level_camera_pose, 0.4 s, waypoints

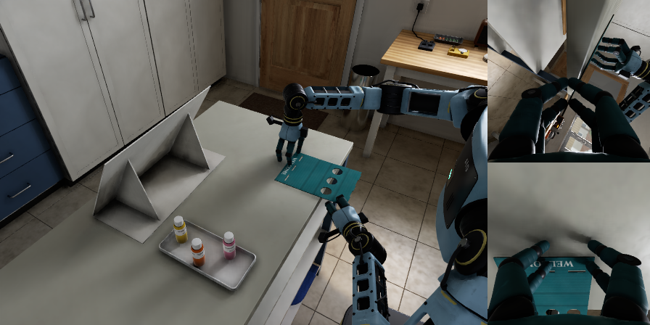R 150 740 913, 0 100 -1, 51 0 86, 54, tips 19 -35 131, 19 35 131, -19 35 131, -19 -35 131. L 263 756 690, -11 31 94, -41 -88 24, 0, tips 19 6 132, 19 -7 132, -19 -10 132, -19 8 131. Base. Camera 757, -1 65 76, 100 1 0
R538685478500600499551500586054t500500500i500500500m500500500r500500500 L566689422489531594459412524000t500500500i500500500m500500500r500500500 B500500500

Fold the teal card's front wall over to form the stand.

R538688478500600500552500585054m500496501r500497500 L565684423503549587434435539000t500474483i500536473m500535474r500466476 B500499499
